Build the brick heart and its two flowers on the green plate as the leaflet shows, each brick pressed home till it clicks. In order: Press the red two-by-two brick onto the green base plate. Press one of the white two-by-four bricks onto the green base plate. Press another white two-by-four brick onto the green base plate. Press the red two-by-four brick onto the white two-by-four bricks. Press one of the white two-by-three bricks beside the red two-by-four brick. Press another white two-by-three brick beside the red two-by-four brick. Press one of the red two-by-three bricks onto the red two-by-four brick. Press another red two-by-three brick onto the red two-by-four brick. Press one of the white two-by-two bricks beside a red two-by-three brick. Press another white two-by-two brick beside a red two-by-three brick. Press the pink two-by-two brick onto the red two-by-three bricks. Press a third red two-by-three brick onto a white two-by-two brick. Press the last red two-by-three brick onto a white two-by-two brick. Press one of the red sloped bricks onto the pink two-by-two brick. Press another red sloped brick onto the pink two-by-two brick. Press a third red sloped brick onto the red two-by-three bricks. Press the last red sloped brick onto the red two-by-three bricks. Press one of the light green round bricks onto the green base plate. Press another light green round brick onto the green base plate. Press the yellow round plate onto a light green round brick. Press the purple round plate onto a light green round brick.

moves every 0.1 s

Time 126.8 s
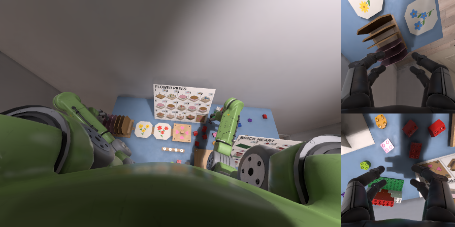C565 R587697322504600500407503536058t518463647i518537646m482536646r482463646e557638249 L391670311501600500446500416058t519537646i518463647m482463647r482537646e447626260

hold
B497501500
B490504500
B479509500
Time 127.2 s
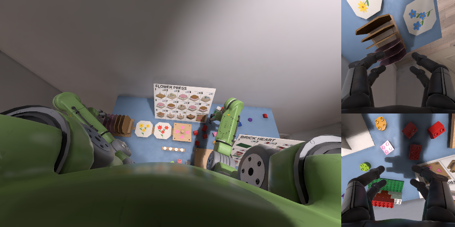C565 R586698321503600500407503536058t518463647i518537646m482536646r482463646e557638248 L391670310501600500446500416058t519537646i518463647m482463647r482537646e446626258

B468513500
B458517500
R497497495 B450521501
B444523501
